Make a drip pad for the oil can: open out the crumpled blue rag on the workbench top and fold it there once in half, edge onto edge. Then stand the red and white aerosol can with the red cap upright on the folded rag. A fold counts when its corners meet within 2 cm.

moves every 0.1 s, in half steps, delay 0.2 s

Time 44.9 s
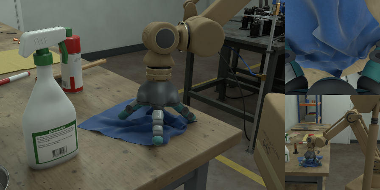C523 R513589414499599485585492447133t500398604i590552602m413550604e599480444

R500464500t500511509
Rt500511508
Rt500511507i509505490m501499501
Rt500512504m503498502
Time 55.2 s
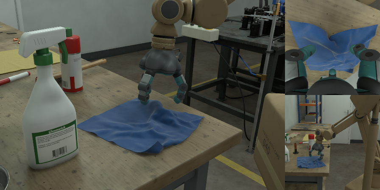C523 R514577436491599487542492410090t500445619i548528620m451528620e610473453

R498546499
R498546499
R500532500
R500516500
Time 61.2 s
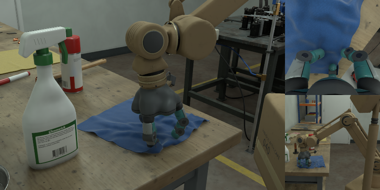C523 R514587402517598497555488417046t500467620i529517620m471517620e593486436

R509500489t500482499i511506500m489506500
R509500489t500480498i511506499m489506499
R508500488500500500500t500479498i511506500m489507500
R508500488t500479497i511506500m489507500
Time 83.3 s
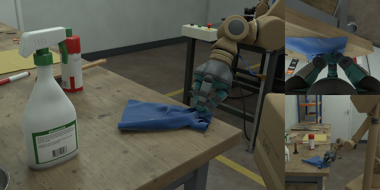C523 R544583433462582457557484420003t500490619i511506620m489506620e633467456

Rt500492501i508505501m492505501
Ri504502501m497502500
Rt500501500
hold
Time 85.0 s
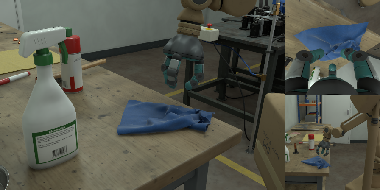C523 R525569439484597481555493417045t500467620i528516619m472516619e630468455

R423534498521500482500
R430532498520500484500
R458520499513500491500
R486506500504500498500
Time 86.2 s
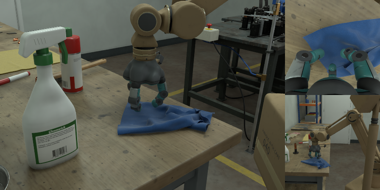C523 R505585439500600500554500416045t500467620i528516619m472516619e598480450

R500510500
hold
hold
R483500496500504500500
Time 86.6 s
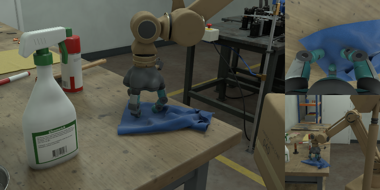C523 R505588439500600500554500416045t500467619i528516619m472516619e595482450

R467500493500506500500
R460500491500506500500
R461498490500506500500
R461500490500506500500
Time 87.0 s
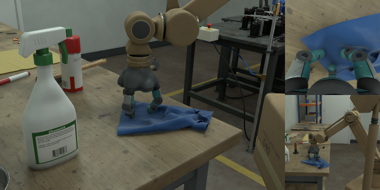C523 R500588438500600500552500414045t500467619i529516619m472516619e593483450

R460500491500506500500
R460500491500508500500
R465500492499508502500
R479500496
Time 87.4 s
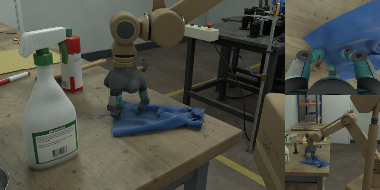C523 R491588436501600500547500412045t500467619i529516619m472516619e587488449

R494500498
hold
hold
R498474499
R494450494
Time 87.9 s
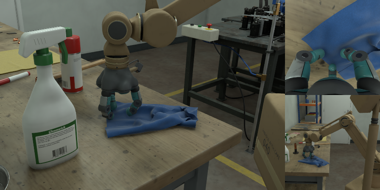C523 R488588435500600500545500411045t500467619i529516619m472516619e584491448

R488442481
R480448471
R485468479
hold
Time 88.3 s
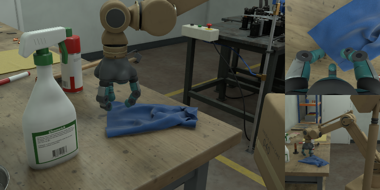C523 R486580433500600500545500411045t500467619i529516619m472516619e586489448

hold
hold
R501504484500486500500t500501500i499499500m501500500
R503506469500472500500t500502499i498499499m502499499
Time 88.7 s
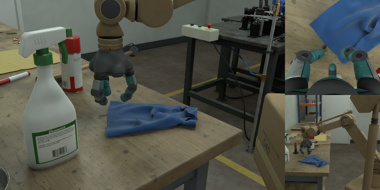C523 R484576431500600500545500411045t500467619i529516619m472516619e586489447

R503508462500468500500t500505498i493496497m506496497
R505508463500468500500t500501500i499500500m500500501
R505508463500466500500t500503499i496498499m503498499
R505508463500466500500t500498502i502501502m498501502
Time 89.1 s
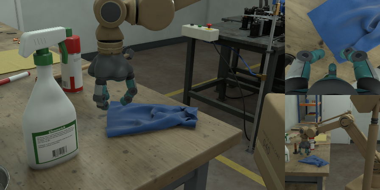C523 R484577425500600500559500419041t500469619i527515619m473515618e585490444

R505508463500468500500t500499501i502501501
R504508464500470500500m498501501
R501504479500482500500
R502500494
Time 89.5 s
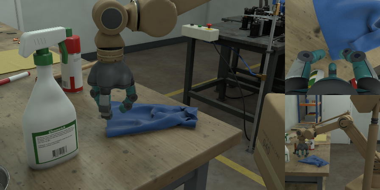C523 R485579417500600500578500437040t500469620i526515619m474515619e585491441

hold
hold
R500520500
R500538500
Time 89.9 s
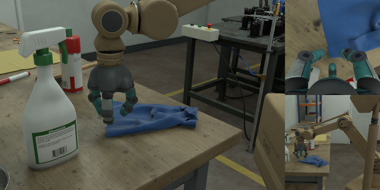C523 R486580414500600500582500443042t500469620i527516619m473516620e584492440

R500536500
R502524501
R502512501
R500504500
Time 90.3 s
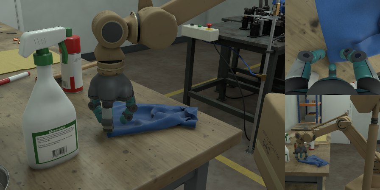C523 R485586414500600500582500443042t500469620i527516619m473516620e583494439

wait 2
Rt500502500i499499500m501499500
Rt500505500i496498500m504498500
hold
Rt500505500i496498500m504497500
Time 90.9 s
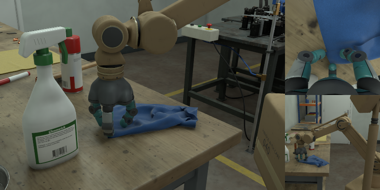C523 R485587414500600500582500443041t500470620i527515619m473515620e582495439

Rt500505500i496498500m505497500
Rt500505500i496498500
Rt500505500i496497500m505497500
Rt500505500i495497501m506496503
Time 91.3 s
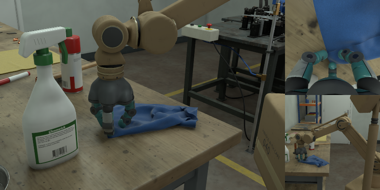C523 R486587414500600500582500443030t500476620i523513620m478513620e582495439

Rt500505500i494497503m506496503
Rt500506500i494496502m507496500
Rt500506500i493496500m506497498
Rt500506500
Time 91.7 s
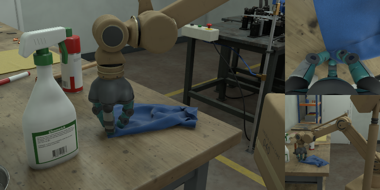C523 R486587414500600500582500443019t500482620i519511623m483510623e582494439

Rt500506499i495497498
Rt500506498
Rt500505498
Rt500504498
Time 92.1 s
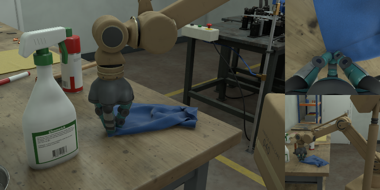C523 R486587414500600500582500443006t500488620i513507622m488507621e582495439

hold
Rm497502502
Rt500503498i502501501
Ri503502501
Rt500501499m498501501
Ri502501501
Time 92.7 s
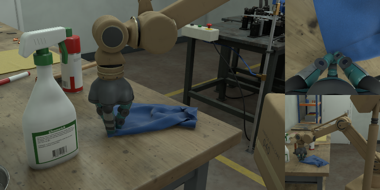C523 R486587414500600500582500443004t500493618i513507622m487507622e582495439

hold
Rt500500501
Rt500498501i498499498m502499499
Rt500502498i491495494m508495495
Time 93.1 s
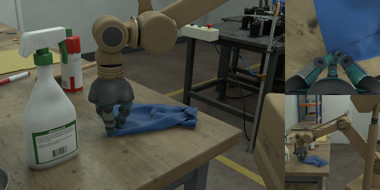C523 R486587414500600500582500443006t500493617i515508623m486508622e582494439

Rt500507495i485492490m514492490
Rt500509494i486492490m515491489
hold
hold
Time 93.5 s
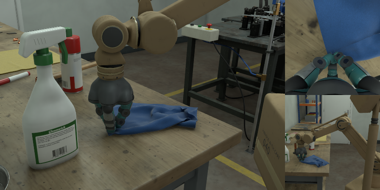C523 R486587414500600500582500443000t500493617i511506620m490506620e582495439

Rt500510493i486492489m514492489
hold
R501492503
R501478510t500511492i485491488m515491488
R501466517
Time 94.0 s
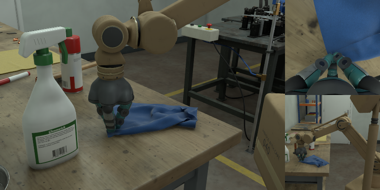C523 R485587414500600500582500443000t500494617i510506620m491505620e582495439

R501464524t500513490i483490486m517490486
R501472524
R500486514
hold
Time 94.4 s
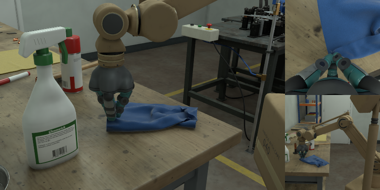C523 R486581418500600500582500443000t500494617i509505620m491505620e584492441

hold
hold
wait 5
R502496520
R500494540
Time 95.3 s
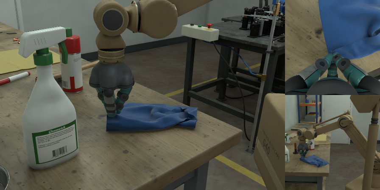C523 R486580419500600500582500443000t500494617i509505620m491505620e585491442

R499494549
R499496549
R501498548
R499502547
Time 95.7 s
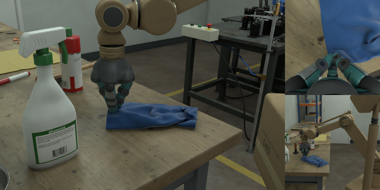C523 R486579426500600500582500443000t500494617i509505620m491505620e585490445

R499506547
R499510547
R498512544500498500500t500510492i485491487m515491487
R498514544
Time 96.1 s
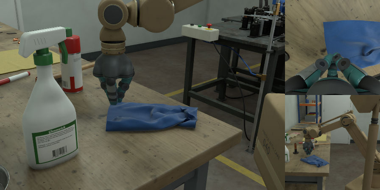C523 R485580437500600500582500443000t500494617i509505620m491505620e586489449

R499520542t500511492i484491487m516491486
R500522538t500509494i487493490m513492489
R499514521t500503497i495497496m506496495
R500504507t500501499i498499499m503498498
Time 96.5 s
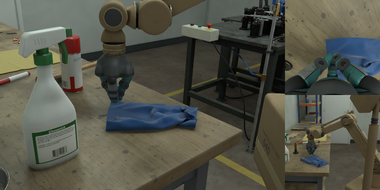C523 R485583446500600500583500444000t500493618i509505619m491505620e584490452

Rt500500499
Rt500501498
R501496498t500495501i504502502m497502501
R501474487t500487502i507504503m494503502
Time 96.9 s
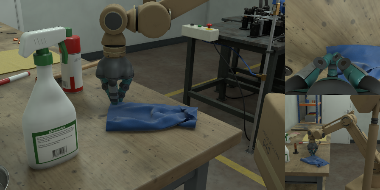C523 R485585449500600500583500444000t500492618i510506620m490506620e584491453

R504456474500502500500t500484503i509505501m492505501
R507462462500512500500t500485502i513507500m488507500
R508476453500522500500t500488500i513508498m487507499
R510488447500526500500t500489499i514508498m487507499
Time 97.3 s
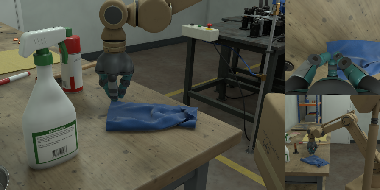C523 R485580446500600500582500443012t500482619i513508622m487508621e586489452

R510496443500530500500i511506499
R510498443500532500500t500495500
R510498443500530500500
R511498445500530500500
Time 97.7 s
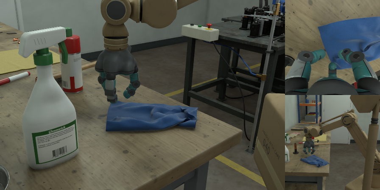C523 R487577435500600500570500429039t500469619i525515619m475515620e588488448

R509498449500528500500t500501500i500500501
R506498468497518501500t500501500
R502500489i499500500
R500500500500500500500
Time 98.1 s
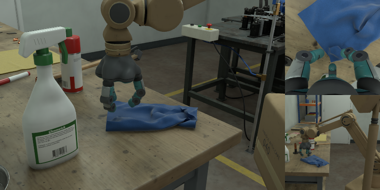C523 R489577423500600501552501414046t500467620i529517620m472516620e589488444

hold
hold
R501518503
R500538504
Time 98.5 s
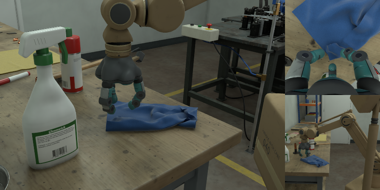C523 R489577421500600500549500413045t500468619i528516620m472516620e589488443

R498540503
R498534503
R501526503
R500520500
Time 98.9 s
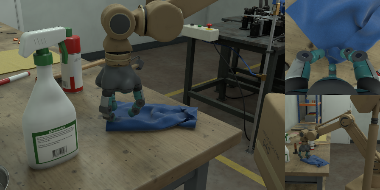C523 R489583422500600500549500413045t500468619i528516620m472516620e586489443

R500510500
hold
hold
hold
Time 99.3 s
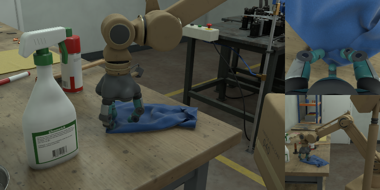C523 R489588422500600500549500413045t500468619i528516620m472516620e585491443

Rt500502500i499499500m502499500
Rt500505500i496498500m505497500
hold
Rt500505500i496497500m505497500
Rt500505500i495497500m505497500
Rt500505500m505497500
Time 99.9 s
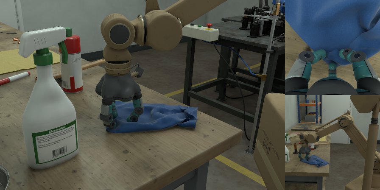C523 R489588422500600500549500413037t500472620i526515620m475514620e585491443

Rt500505500i495497500m505497500
Rt500505500i495497500m507496503
Rt500505500i494496502m507496502
Rt500505500i494496502m507496500
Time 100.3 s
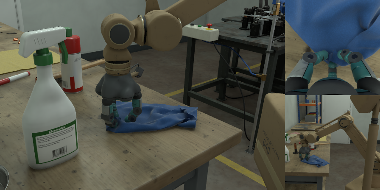C523 R489588422500600500549500413026t500477620i521512620m480512621e585491443

Rt500505500i493496501m505497498
Rt500506500
Rt500506500i495497499
Rt500506500m502499499
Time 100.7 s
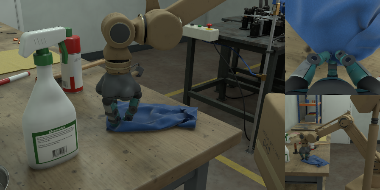C523 R489587422500600500549500413013t500483620i516509623m486508622e585491443

Rt500506498
Rt500505498i498499499
Rt500504497i499499499
Rt500504498i498499499m497501501
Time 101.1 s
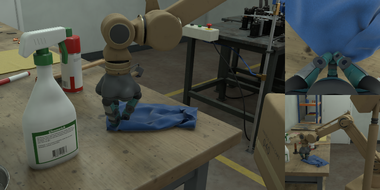C523 R489588422500600500549500413005t500489620i512507621m488507621e585491443

Rt500500501
Ri499500500m499501501
Rt500506496i492495495m507496496
Rt500512492i484491488m515491490
Rt500515489i480489483m519489485
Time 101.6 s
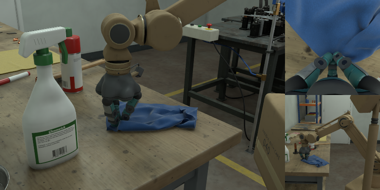C523 R489587422500600500550500413005t500489620i511506621m487508622e585491443

Rt500516488i480489482m519489484
Rt500517488
Rm519489484
Ri480488482
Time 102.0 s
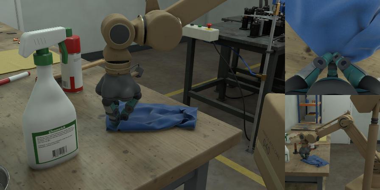C523 R489588422500600500549500413001t500490620i509505620m490506620e585491443

R502496501t500517487i480488481m519489483
R500484507500496500500
R500470514500494500500
R499468521500492500500
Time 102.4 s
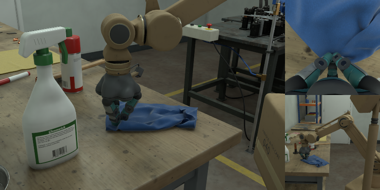C523 R489587422500600500549500413001t500490619i509505620m490506620e585491443

R497472527500492500500
R497478531500492500500
R499482535500492500500
R498490537500494500500
